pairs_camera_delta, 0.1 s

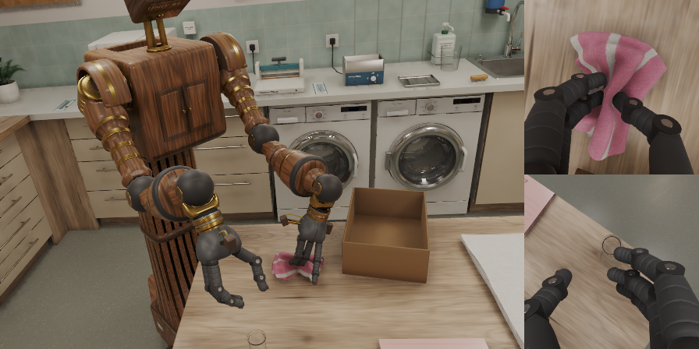R -46 243 865, 38 93 0, -81 33 -48, 41, tips 0 -56 145, 23 12 147, 0 3 143, -23 11 147. L 105 237 1229, -28 86 43, -7 -46 88, 4, tips 0 9 144, 23 -15 147, 0 -13 147, -23 -103 128. Camera 827, -9 -88 -47

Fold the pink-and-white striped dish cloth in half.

R: position x=+0 y=+0 z=+0 grip=-1 thumb thumb_x=+0 thumb_y=+0 thumb_z=+0 index index_x=+0 index_y=-1 index_z=+0 middle middle_x=+0 middle_y=+0 middle_z=+0 ring ring_x=+0 ring_y=-1 ring_z=+0 | L: position x=+2 y=+10 z=+1 rotation rx=-0.1 ry=+0.0 rz=-0.1 grip=-4 thumb thumb_x=+0 thumb_y=-5 thumb_z=-2 index index_x=+0 index_y=+0 index_z=+0 middle middle_x=+0 middle_y=+10 middle_z=-4 ring ring_x=+0 ring_y=+0 ring_z=+0
